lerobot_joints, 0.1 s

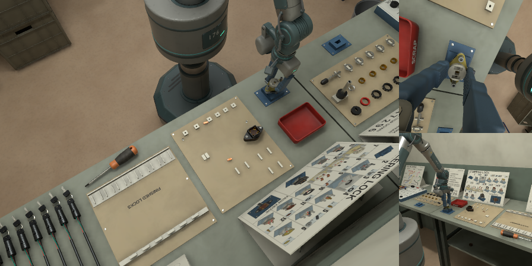R joints 9 34 112 -2 39 -86, 503 -84 64, -10 -1 -100, -97 21 9, 35. Torso joints 165. Camera 792 -682 964, -33 28 -90, 72 69 -5
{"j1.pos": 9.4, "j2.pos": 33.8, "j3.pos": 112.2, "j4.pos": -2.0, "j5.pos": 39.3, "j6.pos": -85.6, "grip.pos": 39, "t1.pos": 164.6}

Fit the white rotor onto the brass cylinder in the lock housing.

{"j1.pos": 9.3, "j2.pos": 34.2, "j3.pos": 112.2, "j4.pos": -2.0, "j5.pos": 38.8, "j6.pos": -85.6, "grip.pos": 32, "t1.pos": 164.6}
